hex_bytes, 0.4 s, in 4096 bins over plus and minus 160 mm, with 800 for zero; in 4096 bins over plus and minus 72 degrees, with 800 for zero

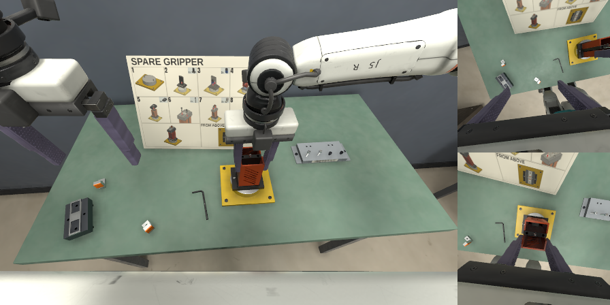R 57 404 251, -1 100 1, 100 1 7, 57. L -238 278 191, 0 100 0, 100 0 0, 128. Base. Head 0 54. Camera 1357, 0 81 58, 100 0 0

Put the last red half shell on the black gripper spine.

8417F38108017F2800A11800800800800800800000800800800800800
